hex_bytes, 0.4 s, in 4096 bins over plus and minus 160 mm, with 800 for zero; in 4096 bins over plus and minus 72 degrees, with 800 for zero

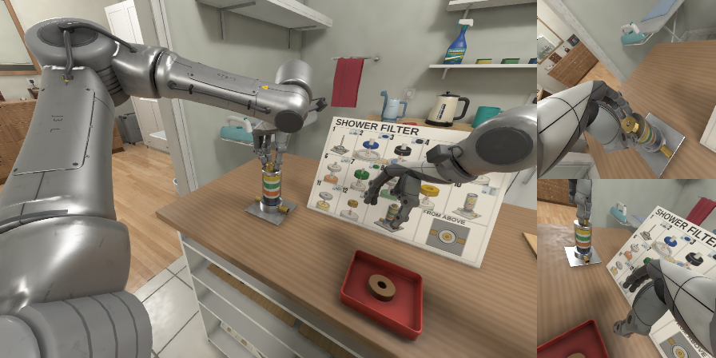R 251 278 375, -26 97 -2, -8 0 100, 68, tips 12 9 134, 26 92 136, 7 93 136, -11 43 71. L 9 239 546, 2 100 -1, 53 -2 -85, 38, tips 14 -24 134, 26 -78 135, 7 -78 135, -11 -44 71. Head 35 28. Camera 1281, 0 47 88, 100 0 0

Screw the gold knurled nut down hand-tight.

7FF80080080080080059280080080080080080080080080080080080080280A7F88087FE517A2C800800800800800800800800800800800800800800
